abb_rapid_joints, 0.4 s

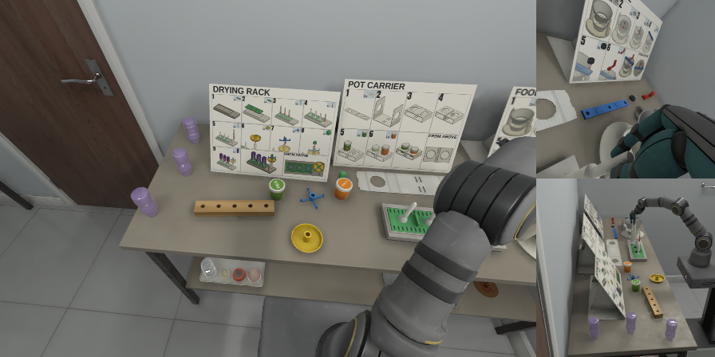R joints 24 37 -33 74 10 39 17, 448 -436 184, 1 0 -100, 38 -93 0, 0, tips 7 30 105, 17 45 105, 6 37 59. Torso joints 531. Base. Head 5 50. Camera 17 164 679, 64 6 -77, 9 -100 0
MoveAbsJ [24.0,37.4,-33.4,73.5,10.4,38.7,16.6], vmax, fine, tool0;
g_MoveTo 0.0;
Set_thumb [7.0,29.6,104.9];
Set_index [17.3,45.4,105.4];
Set_middle [5.6,36.7,59.2];
Set_torso [530.9];
Set_base [0.0,0.0,0.0];
Set_head [5.0,50.0];

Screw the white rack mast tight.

MoveAbsJ [23.9,37.4,-33.5,73.5,10.4,38.8,16.7], vmax, fine, tool0;
g_MoveTo 0.6;
Set_thumb [15.2,35.2,102.9];
Set_index [14.0,42.1,103.5];
Set_middle [5.6,36.7,58.4];
Set_head [5.0,50.1];
